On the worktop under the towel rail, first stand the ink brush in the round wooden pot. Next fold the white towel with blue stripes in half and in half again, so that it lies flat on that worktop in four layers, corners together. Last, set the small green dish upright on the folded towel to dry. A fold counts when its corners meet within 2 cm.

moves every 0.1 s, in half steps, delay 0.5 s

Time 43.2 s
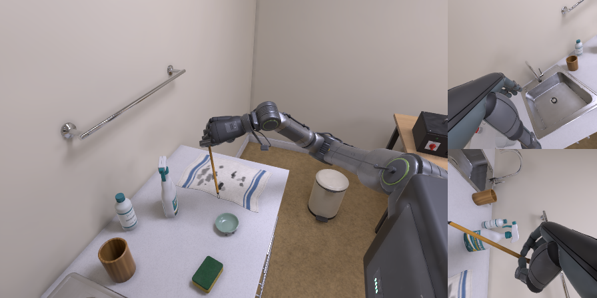C536 R481629431442568545423473442000t521545628i522565630m508554574r488551567l474549561e599645447 L463577227500600500594500465114t518513647i525376648m505376649r485375645l467377622e546522153

R423468368534458513500
R416478375532458512500
R408488380532456512500
R403496386534456513500
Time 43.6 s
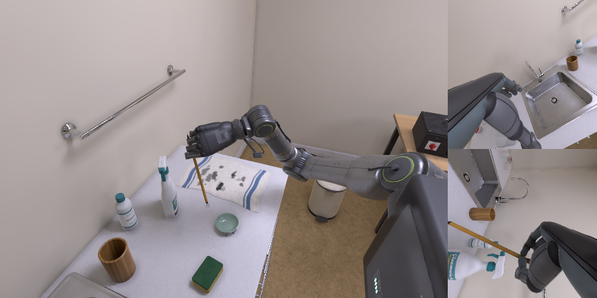C536 R470618405426554540443481420000t521545628i522565630m508554574r488551567l474549561e572655435 L463577226500600500594500465114t518513647i525376648m505376649r485375645l467377622e546522153

R398504390533456515500
R394508393533456515500
R396510396531456514500
R399510400531458514500
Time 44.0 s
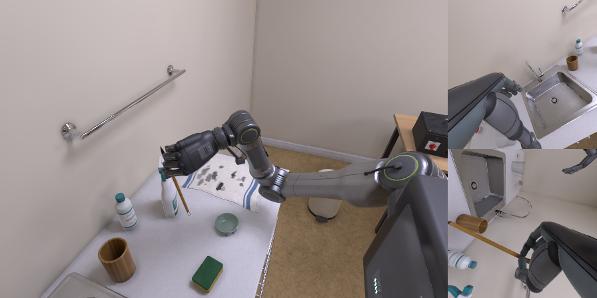C536 R455612382413540529467496406000t521545628i522565630m508554574r488551567l474549561e546660413 L463577226500600500594500465114t518513647i525376648m505376649r485375645l467377622e546522153

R406514411528464512500
R414518425523472509500
R429520444515480506500
R445522460510488503500
